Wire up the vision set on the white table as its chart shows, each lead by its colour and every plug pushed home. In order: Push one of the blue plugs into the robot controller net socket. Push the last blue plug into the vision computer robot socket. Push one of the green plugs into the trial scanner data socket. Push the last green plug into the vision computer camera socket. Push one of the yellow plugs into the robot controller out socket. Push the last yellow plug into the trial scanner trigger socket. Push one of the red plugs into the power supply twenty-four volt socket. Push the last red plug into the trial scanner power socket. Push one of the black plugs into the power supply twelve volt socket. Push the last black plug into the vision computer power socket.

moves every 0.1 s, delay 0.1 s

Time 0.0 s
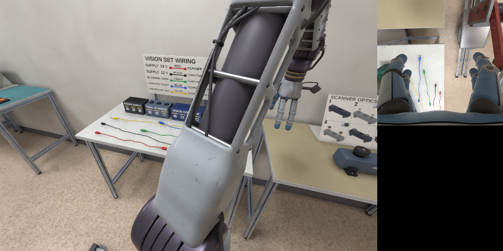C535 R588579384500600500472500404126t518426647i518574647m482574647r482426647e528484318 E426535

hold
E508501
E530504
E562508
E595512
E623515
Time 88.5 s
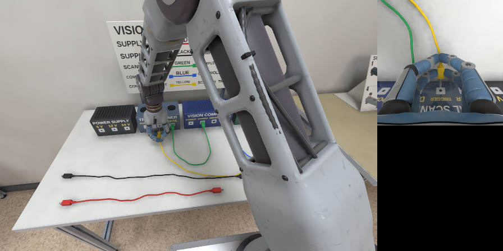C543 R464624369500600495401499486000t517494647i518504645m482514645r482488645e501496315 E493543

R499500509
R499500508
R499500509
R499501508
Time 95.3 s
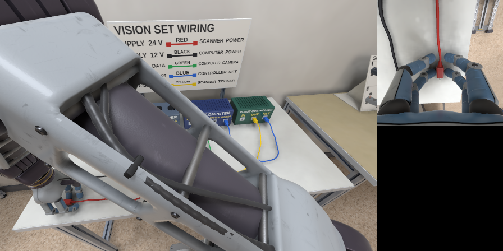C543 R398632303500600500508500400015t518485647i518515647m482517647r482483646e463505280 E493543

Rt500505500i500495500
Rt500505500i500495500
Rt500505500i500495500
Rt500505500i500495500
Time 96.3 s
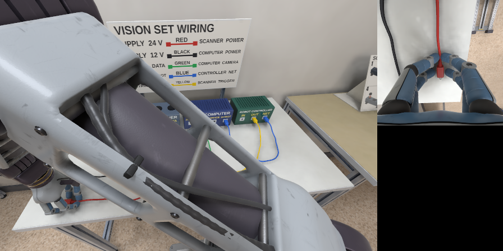C543 R398632303500600500508500400001t518492648i518509648m482516646r482483646e463505280 E493543

Rt500535476i500454464m500460473r500540474
hold
hold
Ri500459466
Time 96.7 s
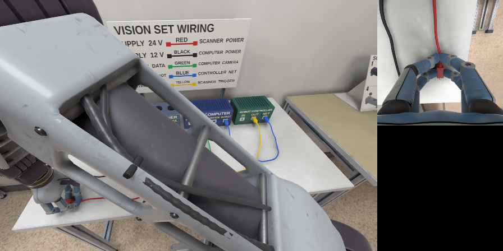C543 R398632303500600500508500400000t518494647i518505646m482512645r482487644e463505280 E493543

Ri500460467
Rt500531478
hold
R501495501
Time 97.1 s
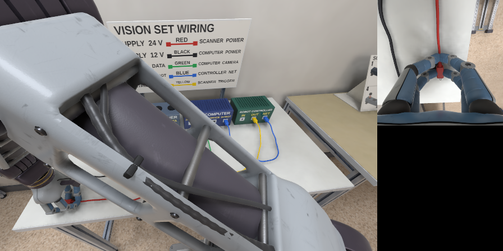C543 R398632303500600500508500400000t518495646i518504645m482512645r482487644e463505280 E493543

R501485501
R502475505500504500500
R506469512500509500500
R511472522500516500500
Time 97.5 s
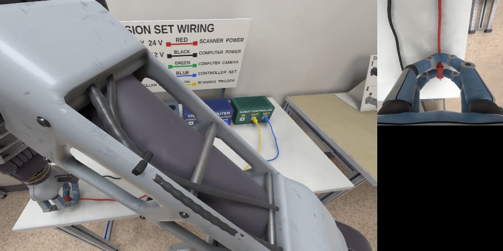C543 R399625304500600500504500400000t518495646i518504645m482512645r482487644e468500280 E493543

R515481529500524500500
R517490534500529499500
R518495536500530499500
R518498537500529499500
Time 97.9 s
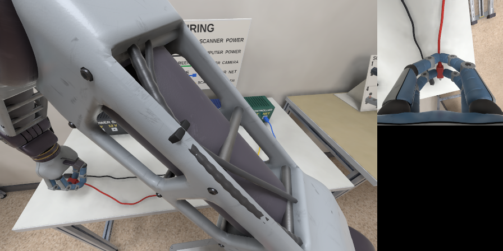C543 R406618317500600500469500405000t518495646i518504645m482512645r482487644e474497286 E493543

R518499536500529499500
R518499536500530500500
R519499536500530500500
R519499536500530499500
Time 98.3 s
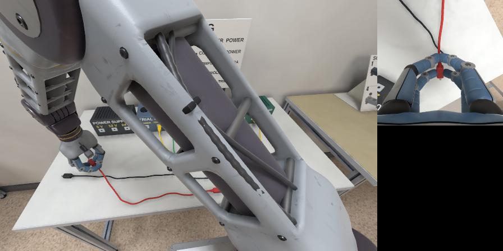C543 R412617331500600499435500424000t518495646i518504646m482512645r482487644e477497292 E493543

R518500536500529499500
R518502537500529500500
R517504537500530500500
R514508536500526500500
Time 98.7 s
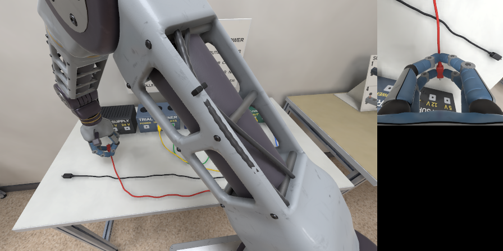C543 R420617346500600499409500459000t518495646i518504646m482512645r482487644e480499300 E493543

R510511533500518500500
R507514526500511500500
R502514518
R500510511500501500500
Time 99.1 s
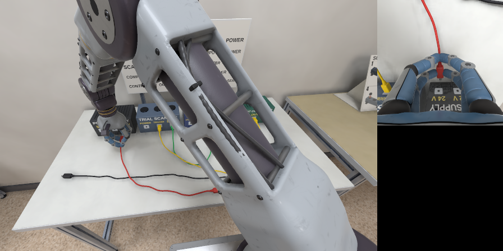C543 R426622361500600498401499488000t518495646i518504645m482512645r482487644e481505310 E493543

hold
R500501500
hold
hold
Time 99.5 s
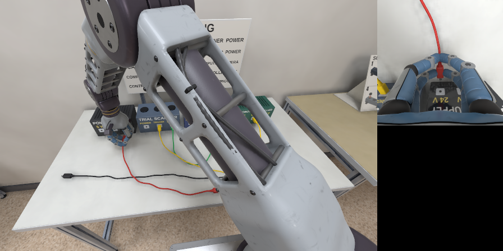C543 R425624363500600498401499489000t518495646i518504646m482512645r482487644e481507311 E493543

R499499507498500500500
R499499514496500500500
R499499518495500500500
R499499518495500501500
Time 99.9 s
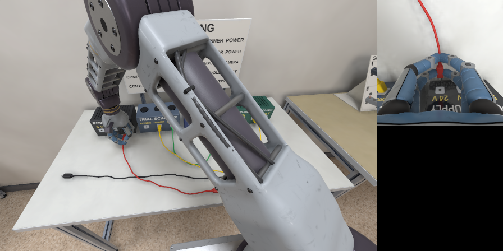C543 R425624366500600494401499489000t519495646i518504646m482512645r482487644e481510315 E493543

R499500516496500501500
R499500512
R499499509
R499500508
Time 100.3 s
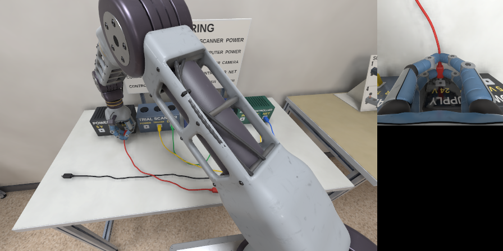C543 R425624372499599490401498489000t519495646i518504645m482512645r482487644e481515319 E493543

R499500508
R499500508
R499500507
hold
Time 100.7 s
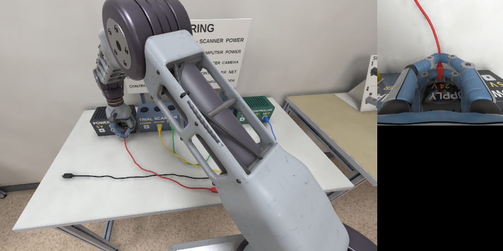C543 R424624375499599490401498489000t519495646i518504645m482512645r482487644e480516320 E493543

hold
R499501506
R499501508
R499501510
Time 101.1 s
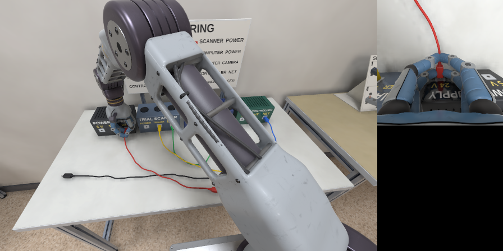C543 R424624375499599490401498489000t519495646i518504645m482512644r482487644e480516320 E493543

R499500509
hold
hold
R499500505
R500500503
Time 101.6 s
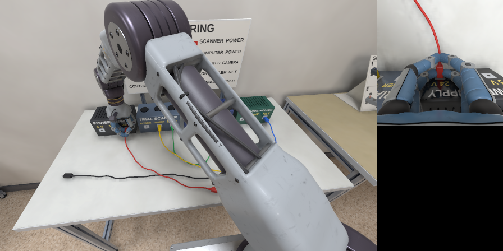C543 R424624376499599490401498488000t519495646i518504645m482511644r482486645e480517321 E493543

R500500501
R500500499
hold
R501500499
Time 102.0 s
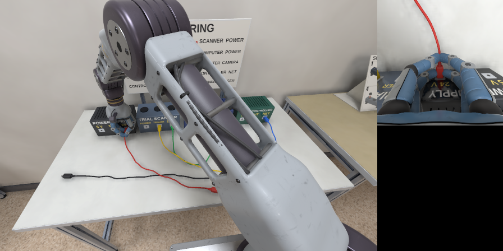C543 R424624375499600490401498488000t519495646i518504645m482512645r482487645e480516320 E493543

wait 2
R500500500
R500500501t500524484i500467476m500468481r500532481
Rt500504494i500491492m500488494r500513494
Rt500486499i500514500m500507501r500495501
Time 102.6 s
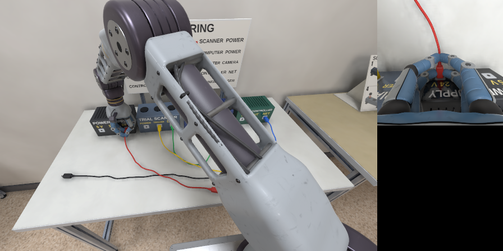C543 R424624376499600490401498488000t519494646i518504646m482512645r482486645e480516320 E493543

Rt500482501i500519501m500512502r500491502
R500499500t500482502i500521503m500513502r500490502
R501490497t500492502i500512502m500511502
R504479492t500499500i500504501m500508501r500497500
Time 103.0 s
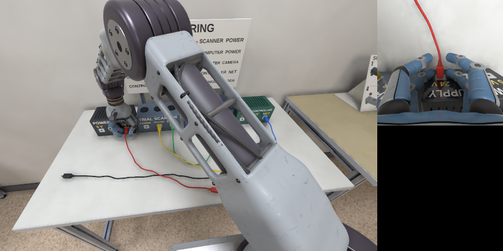C543 R425622375499600490401498488031t519476646i518523646m482524647r482477647e481515319 E493543

R511470486500501500500t500501500m500502500
R520467480500504500500m500498500r500501500
R532466474500512499500i500499500m500496500
R541467470501520499500
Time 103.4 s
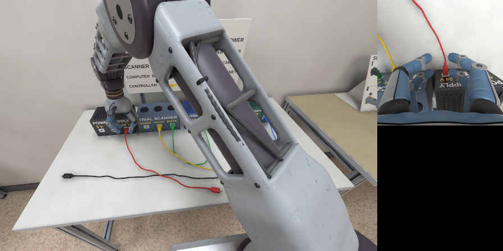C543 R431610369498600491400498493031t519477646i518524647m482526647r482477646e486505314 E493543

R547468468501526499500
R549469467501530499500
R549471468501532499500
R549470467501532498500
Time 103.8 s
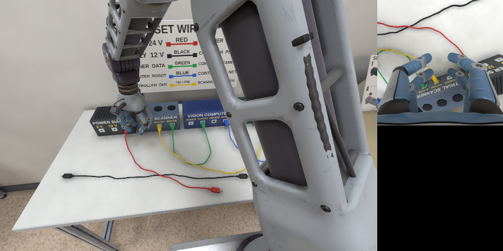C543 R451597355496600494405498533030t519477646i518523647m482523647r482477647e502486300 E493543

R548469467501532498500
R546467467501531498500
R546465468500531498500
R545464468500532498500
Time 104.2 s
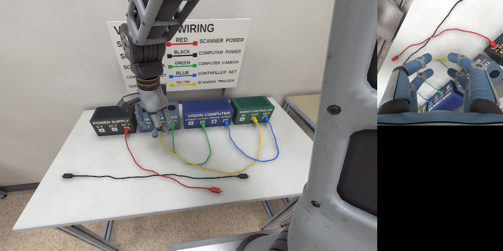C543 R471584341495600498431498572030t519477646i518523647m482523647r482477647e520472280 E493543

R543463468500532497500
R543463468499531497500
R542463469499530497500
R541464470499528498500
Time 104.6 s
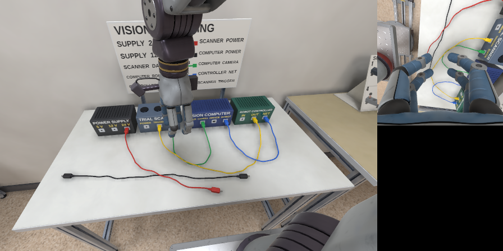C543 R492566325498600500476499597030t519477646i518523647m482523647r482477647e541466252 E493543

R536468474499522498500
R530473478499515498500
R523480484499508498500
R517485488
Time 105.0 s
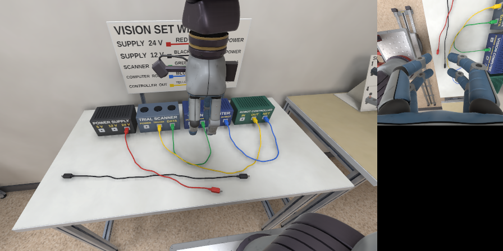C543 R504556316499600500500500600030t519477646i518523647m482523647r482477647e550468238 E493543

R509492494
hold
hold
hold
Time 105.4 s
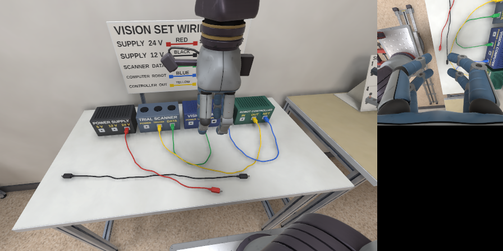C543 R508553313500600500500500600030t519477646i518523647m482523647r482477647e552469233 E493543

hold
R500502501
R500507501e501508501
R500512501e503516501
R500517501e504521501
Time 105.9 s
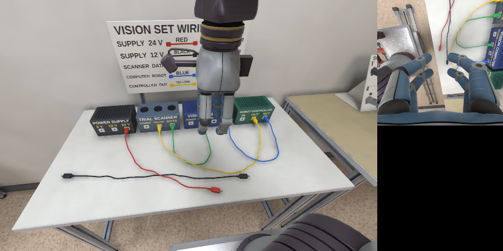C543 R508553313500600500500500600030t519477646i518523647m482523647r482477647e552470232 E493543

R500521500e503522502
R500527501e503522503
R500526500e503522503
R499523500e503522502
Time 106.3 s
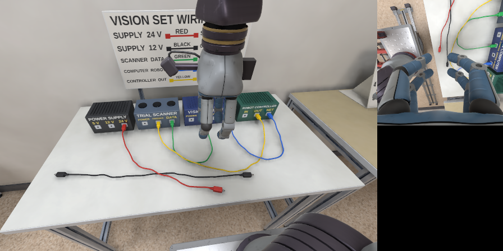C543 R508554310500600500500500600030t519477646i518523647m482523647r482477647e554470230 E493543

R500521500e504522501
R500520500e504523500
R500521499e503523501
R500521500e503523501
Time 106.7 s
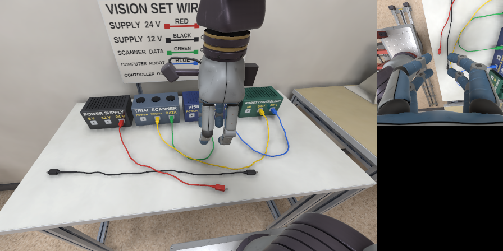C543 R508554308500600500500500600030t519477646i518523647m482523647r482477647e555470229 E493543

R500521500e503523500
R500522500e503523500
R500522499e503523500
R500522499e503523500
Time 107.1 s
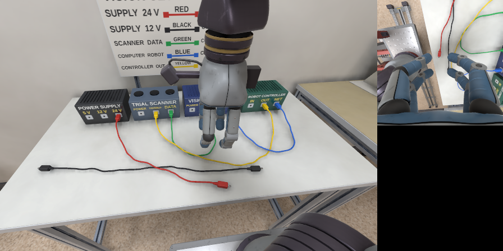C543 R509554305500600500500500600030t519477646i518523647m482523647r482477647e557472227 E493543

R500522499e502523500
R500521500e502522500
R500521500e501522500
R500522499e501522500
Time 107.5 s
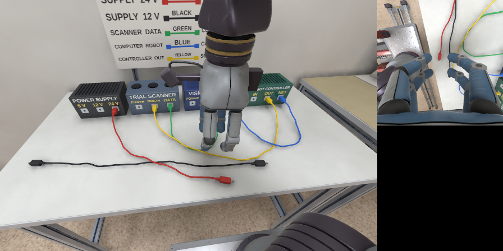C543 R509554304500600500500500600030t519477646i518523647m482523647r482477647e558471226 E493543

R500521499e501522500
R500521500e501522499
R500521500e501522499
R500519500e501522499
